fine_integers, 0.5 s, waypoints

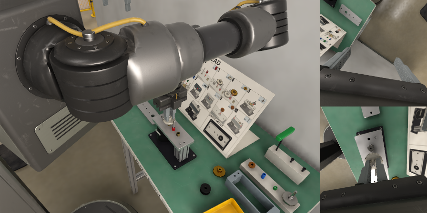R 401 -187 975, 0 0 -100, 91 -41 0, 14. L 582 188 1256, 0 0 -100, 0 100 0, 110. Base. Camera -92 -473 1554, 61 41 -68, 55 -83 0
40057,-18661,97498,26383,17049,89,1357,58231,18828,125650,1,-31413,2,11000,0,0,0

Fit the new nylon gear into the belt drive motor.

40157,-18605,96566,26380,17050,97,0,58242,18839,125639,0,-31414,2,11000,1,0,1
